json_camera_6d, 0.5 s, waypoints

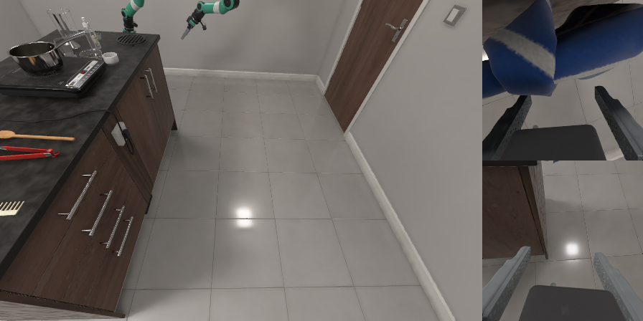R -429 -948 1523, -68 41 61, 14 -74 65, 80. L -897 -926 1651, -26 63 73, -95 -29 -9, 80. Base. Camera 1453, 6 -65 -76
{"right": {"position": [-0.429, -0.948, 1.523], "rotation": [-0.720, -0.529, -0.450, 0.138, -0.744, 0.654], "gripper": 0.080}, "left": {"position": [-0.897, -0.926, 1.651], "rotation": [-0.158, 0.722, -0.673, -0.952, -0.292, -0.090], "gripper": 0.080}, "base": [0.000, 0.000, 0.000]}

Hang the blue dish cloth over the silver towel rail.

{"right": {"position": [-0.429, -0.948, 1.523], "rotation": [-0.720, -0.529, -0.450, 0.138, -0.744, 0.654], "gripper": 0.080}, "left": {"position": [-0.880, -1.007, 1.648], "rotation": [-0.199, 0.785, -0.587, -0.881, -0.406, -0.244], "gripper": 0.080}, "base": [0.000, 0.000, 0.000]}
